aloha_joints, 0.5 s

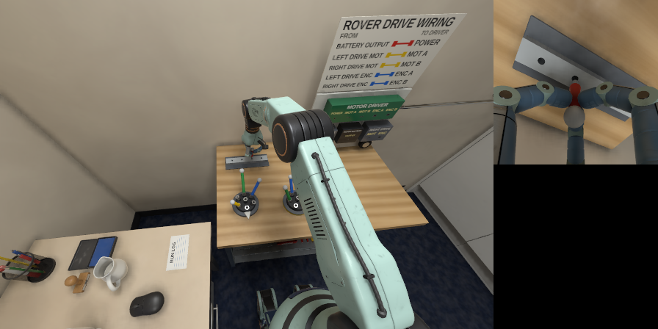R joints -10 56 57 -2 60 -80, 636 118 68, 0 0 -100, -2 100 0, 8, tips 0 -13 131, 10 6 131, -10 5 131. Torso joints 281. Base. Camera 47 202 726, 62 -6 -78, -10 -99 0
[-0.179, 0.980, 0.988, -0.028, 1.041, -1.396, 0.05, 0.000, -0.013, 0.131, 0.010, 0.006, 0.131, -0.010, 0.005, 0.131, 0.281, 0.000, 0.000, 0.000]

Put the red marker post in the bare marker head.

[-0.178, 0.953, 1.006, -0.028, 1.051, -1.396, 0.00, 0.000, -0.009, 0.128, 0.004, 0.002, 0.127, -0.004, 0.002, 0.127, 0.281, 0.000, 0.000, 0.000]
